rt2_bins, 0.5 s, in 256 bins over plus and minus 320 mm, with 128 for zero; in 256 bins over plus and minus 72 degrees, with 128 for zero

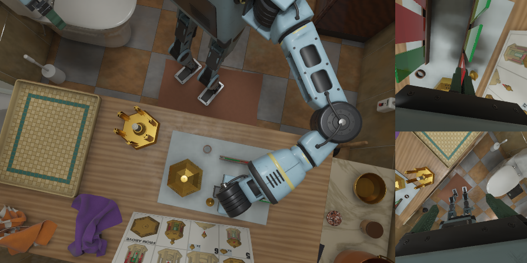R 414 -123 429, 0 0 -100, 0 -100 0, 110. L 434 514 101, 0 0 -100, 85 53 0, 3. Base. Camera 431 386 1028, -9 -8 -99, -68 73 0

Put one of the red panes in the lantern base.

0 128 128 128 128 128 128 0 128 126 153 128 128 126 255 128 128 128
